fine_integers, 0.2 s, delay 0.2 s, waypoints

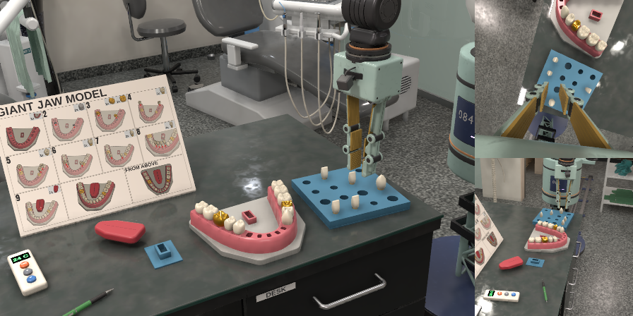R 563 101 117, 2 0 -100, 18 -98 0, 32. Base. Camera 1235 996 689, -35 -83 -45, -91 42 -6
56308,10086,11732,31273,2771,320,3173,0,0,0

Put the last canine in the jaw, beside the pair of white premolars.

48974,8648,8858,31335,-1671,-36,3172,-21,-1,-1
